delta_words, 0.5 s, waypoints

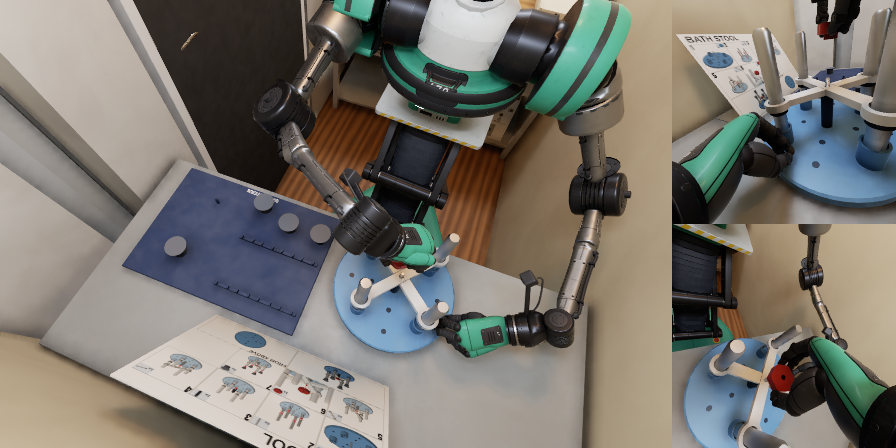R 136 599 232, -2 100 -6, 96 4 29, 36, tips 15 22 124, 24 73 125, 6 73 125, -10 42 56, -22 42 51. L 254 766 149, -44 83 35, 87 29 40, 0, tips 16 -44 123, 23 -51 125, 6 -49 124, -10 -42 56, -22 -41 51. Base. Camera 804, 2 89 45, 100 -2 0

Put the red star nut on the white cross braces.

R right 22 down 37 near 5 tipaway 3 ccw 9 tipright 1 close 15t502518496i499490498m500492497r500499501l500500500 L right 1 down 7 tipaway 0t502484493i498509496m499507497r500500500l500500500 B500500500
